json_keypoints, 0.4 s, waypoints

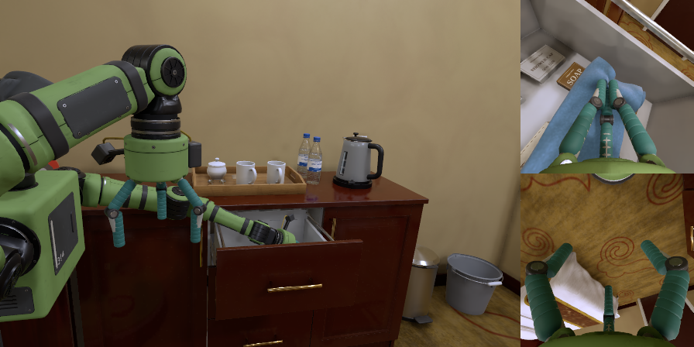R 349 -281 439, 0 0 -100, 0 100 0, 102. L 806 268 80, 82 26 -51, 56 -51 65, 6. Camera 384 -742 659, 23 94 -26, 97 -22 5
{"right": {"points": [348.5, -280.9, 558.5, 348.7, -341.9, 438.5, 348.6, -219.9, 438.5]}, "left": {"points": [707.6, 235.9, 141.0, 813.6, 261.0, 88.8, 798.7, 274.4, 71.6]}}

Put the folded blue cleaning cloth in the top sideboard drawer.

{"right": {"points": [348.5, -280.7, 558.8, 348.6, -341.6, 438.7, 348.5, -219.7, 438.8]}, "left": {"points": [707.4, 236.1, 134.7, 813.0, 261.7, 82.3, 799.1, 274.2, 66.2]}}
